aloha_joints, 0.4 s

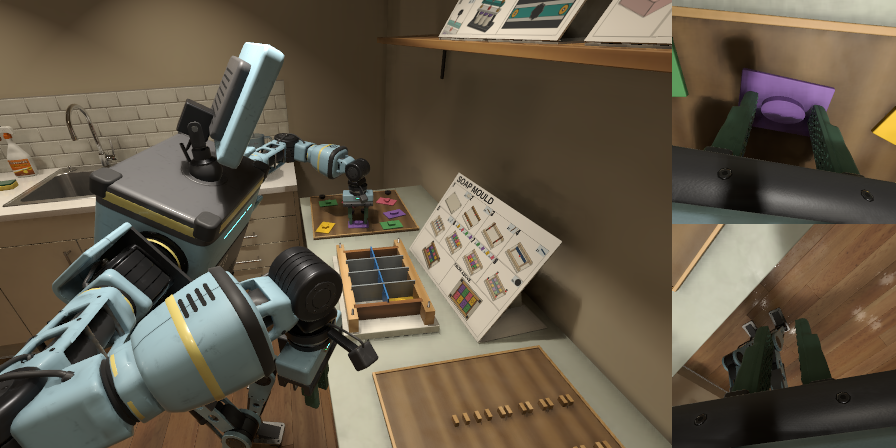R joints 152 69 -111 115 -73 97 59, 420 -360 200, 0 0 -100, -24 -97 0, 22. L joints 115 86 -98 110 87 -81 -59, 403 479 26, 0 0 -100, -99 -11 0, 46. Torso joints 416. Base. Camera 519 -677 674, -15 86 -49, 99 15 -4
[2.005, 1.493, -1.719, 1.928, 1.515, -1.421, -1.026, 0.42, 2.655, 1.207, -1.943, 2.009, -1.275, 1.685, 1.022, 0.20, 0.416, 0.000, 0.000, 0.000]

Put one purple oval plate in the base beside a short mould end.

[2.004, 1.493, -1.719, 1.927, 1.515, -1.420, -1.026, 0.06, 2.655, 1.207, -1.943, 2.009, -1.275, 1.685, 1.022, 0.20, 0.416, 0.000, 0.000, 0.000]
